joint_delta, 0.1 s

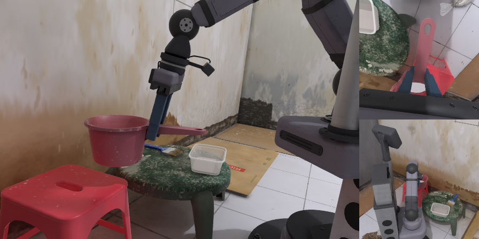R joints -78 31 93 -5 45 20, 181 493 375, 10 17 -98, -88 48 0, 29. Torso joints 230. Camera -481 641 563, 93 -30 -21, -29 -95 9

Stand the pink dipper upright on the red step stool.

R494576371519533408471
